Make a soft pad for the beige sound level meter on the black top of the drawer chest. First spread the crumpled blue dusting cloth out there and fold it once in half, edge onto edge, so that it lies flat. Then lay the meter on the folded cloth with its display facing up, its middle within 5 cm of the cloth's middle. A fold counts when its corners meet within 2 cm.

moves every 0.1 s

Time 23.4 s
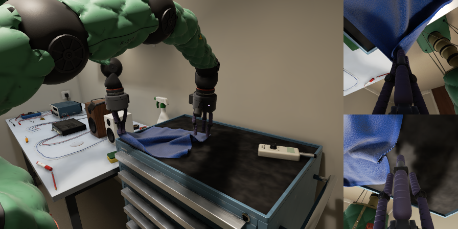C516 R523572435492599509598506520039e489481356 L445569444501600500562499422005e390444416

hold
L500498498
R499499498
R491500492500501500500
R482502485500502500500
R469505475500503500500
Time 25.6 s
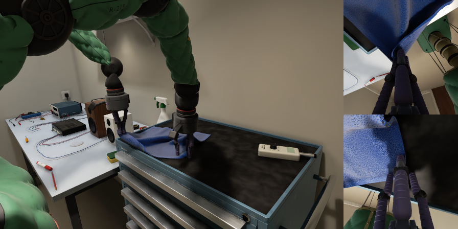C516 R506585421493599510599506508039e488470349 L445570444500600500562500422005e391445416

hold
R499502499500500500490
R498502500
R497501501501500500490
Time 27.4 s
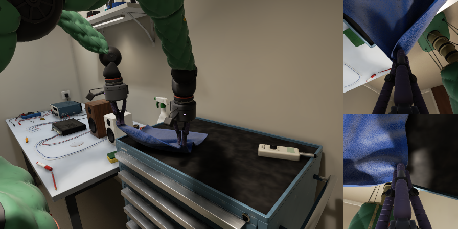C516 R504571419494599510600506502007e486461345 L445558443500600501562501422005e387439412

R494422475496517500500 L502442490
R493423471496518500500 L503442489
R492424468496518500500 L503442489
R491426464496519500500 L504443487
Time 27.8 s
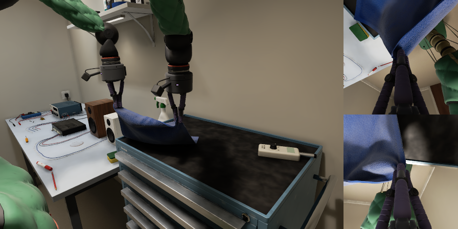C516 R502547410496600507598505482007e481445334 L446540440500600501562501422005e381432405

R490427460496519499500 L504443485
R489429457496519499500 L504443483
R488431454496519499500 L504444482
R487433452496519499500 L505445481
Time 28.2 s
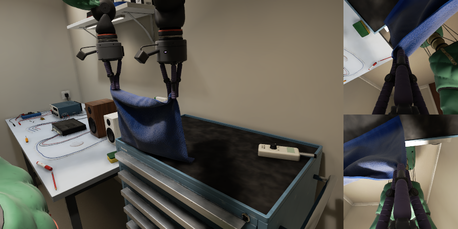C516 R498524397498600504592503462007e474432319 L447522435500600501562501422005e376426398

R487436451496519499500 L505447481
R488445456496516499500 L505454482
R491457464497513499500 L504463485
R494474477498508500500 L502477490
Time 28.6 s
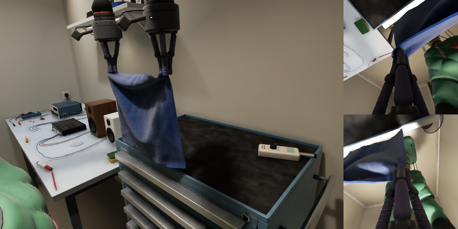C516 R495508384500600501585500447007e468424304 L449508430500600501562501422005e373423393

R497486488
L500496498
hold
hold
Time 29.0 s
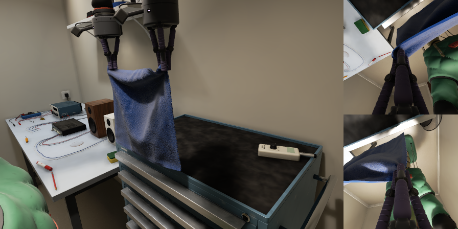C516 R495506382500600500583500445007e467423301 L449506429500600500562500422005e373423392

hold
hold
hold
R499499499
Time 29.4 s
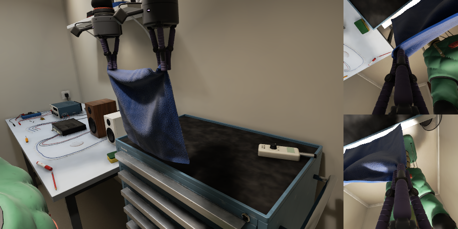C516 R494506382500600500583500445007e467423301 L449506429500600500562500422005e373423392

hold
hold
hold
hold
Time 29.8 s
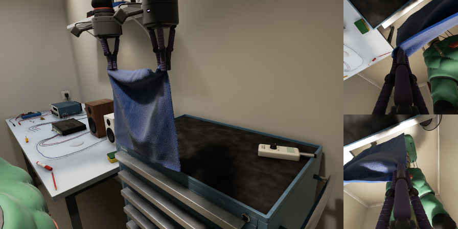C516 R494506382500600500583500445007e467423301 L449506429500600500562500422005e373423392

hold
hold
hold
hold
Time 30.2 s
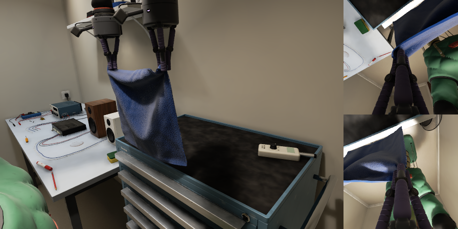C516 R494506382500600500583500445007e467423301 L449506429500600500562500422005e373423392

hold
hold
hold
hold
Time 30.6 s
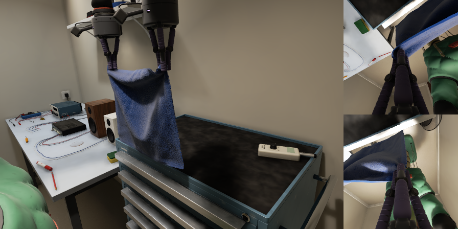C516 R494506382500600500583500445007e467423301 L449506429500600500562500422005e373423392

hold
hold
hold
hold
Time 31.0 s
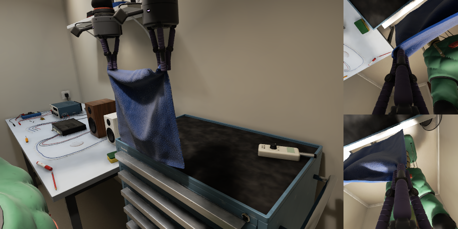C516 R494506382500600500583500445007e467423301 L449506429500600500562500422005e373423392

hold
hold
hold
hold
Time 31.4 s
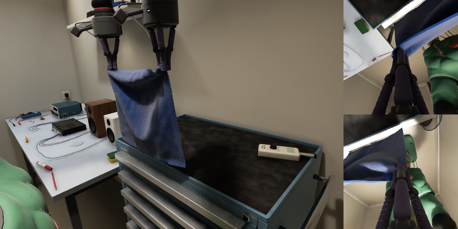C516 R494506382500600500583500445007e467423301 L449506429500600500562500422005e373423392

hold
hold
hold
hold
